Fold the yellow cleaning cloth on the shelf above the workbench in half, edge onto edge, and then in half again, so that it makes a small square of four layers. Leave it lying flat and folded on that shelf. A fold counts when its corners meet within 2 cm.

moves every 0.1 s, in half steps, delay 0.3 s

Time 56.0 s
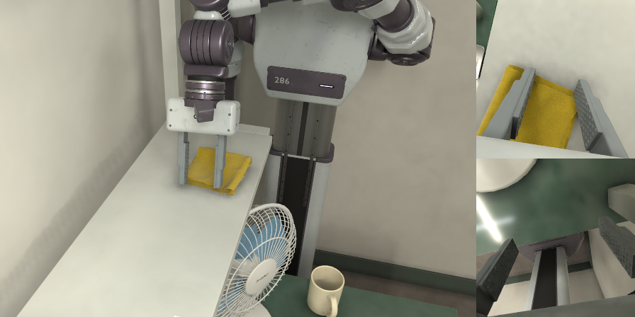C535 R495716446500600500403500523104e493671520 L487617388498591459402506519049e546536429

L520462514500514500500e531466507
hold
L502498501
hold
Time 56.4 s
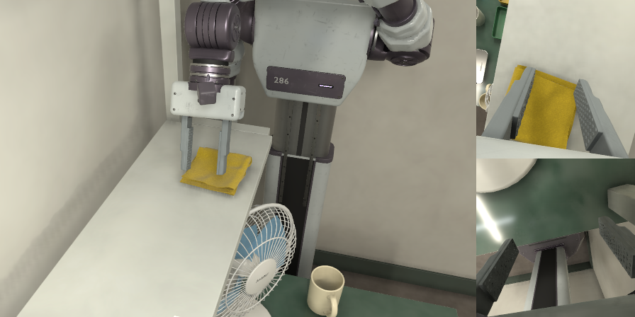C535 R495716446500600500403500523104e493671520 L489608390494591459404506526049e552528431

hold
hold
L514480507503504503540
L525462508506508507540
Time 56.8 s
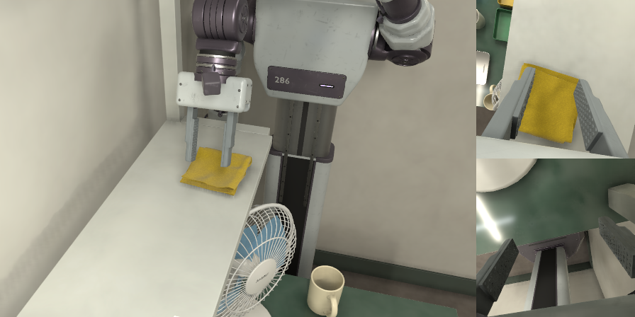C535 R495716446500600500403500523104e493671520 L489608390494591459404506528049e552528431

L542448510507510511540
L555442513509512512540
L567444514511514512539
L576448516511514512500
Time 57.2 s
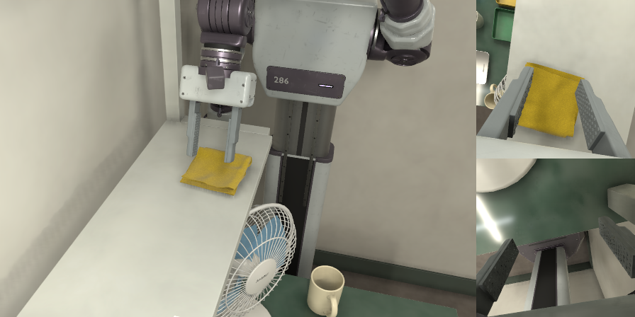C535 R495716446500600500403500523104e493671520 L492603391489592462405502531060e562524429

L587456518511514512500
L591462517509514512500
L578474514508512508500
L561484512508508506500e574502500
